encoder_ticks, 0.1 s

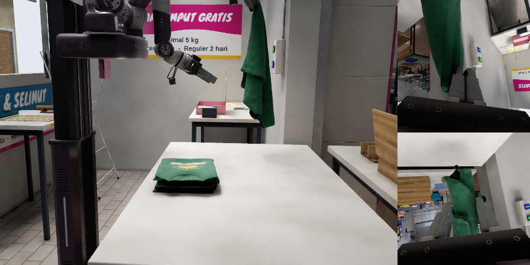R joints -42 8 83 85 21 -56 -2, 413 40 339, 80 32 -51, -38 93 0, 45. L joints -28 39 -1 76 122 -76 -87, 580 117 626, 40 71 -57, -76 61 23, 7. Torso joints 980. Base. Camera 472 -1478 400, -7 98 -18, 100 7 1
1569,2142,2995,3010,2288,1414,2027,45,1725,2491,2034,2909,3439,1183,1054,7,980,0,0,2048

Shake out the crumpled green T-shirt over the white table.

1568,2142,2995,3010,2287,1414,2027,45,1722,2524,2023,2866,3456,1134,1060,4,980,0,0,2048
